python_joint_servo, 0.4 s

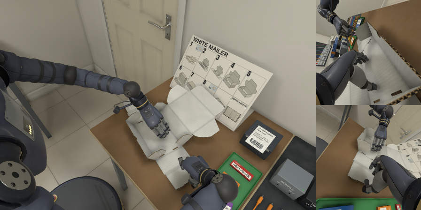R joints 25 40 -12 82 85 -90 -74, 501 -293 846, 2 12 -99, 12 98 13, 22, tips 16 22 109, 16 73 111, 6 43 73, -10 40 65, -21 39 58. L joints 46 20 -64 88 60 -52 -48, 532 -41 818, 36 -6 -93, 7 100 -4, 82, tips 12 4 124, 19 -92 125, 4 -94 125, -13 -95 122, -28 -96 107. Torso joints 703. Base. Camera 244 -478 1569, 37 55 -75, 83 -55 1
right.servo_j([0.435, 0.695, -0.216, 1.437, 1.486, -1.570, -1.291])
right.gripper.move(0.022)
right.move_thumb(0.016, 0.022, 0.109)
right.move_index(0.016, 0.073, 0.111)
right.move_middle(0.006, 0.043, 0.073)
right.move_ring(-0.010, 0.040, 0.065)
right.move_little(-0.021, 0.039, 0.058)
left.servo_j([0.796, 0.354, -1.112, 1.537, 1.048, -0.908, -0.840])
left.gripper.move(0.082)
left.move_thumb(0.012, 0.004, 0.124)
left.move_index(0.019, -0.092, 0.125)
left.move_middle(0.004, -0.094, 0.125)
left.move_ring(-0.013, -0.095, 0.122)
left.move_little(-0.028, -0.096, 0.107)
torso.move(0.703)
base.move(0.000, 0.000, 0.000)

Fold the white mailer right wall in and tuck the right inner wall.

right.servo_j([0.438, 0.672, -0.238, 1.377, 1.465, -1.552, -1.334])
right.gripper.move(0.030)
right.move_thumb(0.016, 0.015, 0.108)
right.move_index(0.016, 0.078, 0.108)
right.move_middle(0.007, 0.043, 0.075)
right.move_ring(-0.010, 0.040, 0.066)
right.move_little(-0.021, 0.039, 0.060)
left.servo_j([0.786, 0.344, -1.120, 1.479, 1.081, -0.889, -0.895])
left.gripper.move(0.079)
left.move_thumb(0.015, 0.000, 0.125)
left.move_index(0.021, -0.093, 0.125)
left.move_middle(0.004, -0.093, 0.125)
left.move_little(-0.028, -0.096, 0.106)
torso.move(0.702)
